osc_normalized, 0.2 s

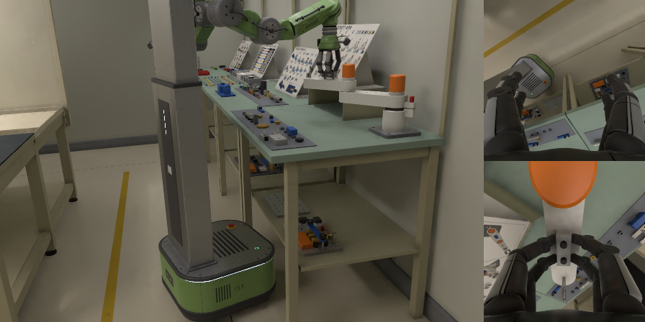R 469 -198 993, 0 0 -100, -93 -36 0, 16, tips 18 -16 146, 18 16 146, -18 15 146, -18 -18 146. L 22 539 992, 0 0 -100, 68 73 0, 126, tips 18 74 147, 18 -74 147, -18 -74 147, -18 74 147. Base. Camera -659 -1601 1196, 43 85 -30, 88 -46 -4

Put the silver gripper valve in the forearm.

[0.000, 0.000, -0.005, 0.000, 0.000, 0.000, 0.98, 0.000, 0.000, 0.000, 0.000, 0.000, 0.000, 0.000, 0.000, 0.006, 0.000, 0.000, 0.000, 0.000, 0.000, 0.000, 0.000, 0.000, 0.000, -1.00, 0.000, 0.000, 0.000, 0.000, 0.000, 0.000, 0.000, 0.000, 0.000, 0.000, 0.000, 0.000, 0.000, 0.000, 0.000]
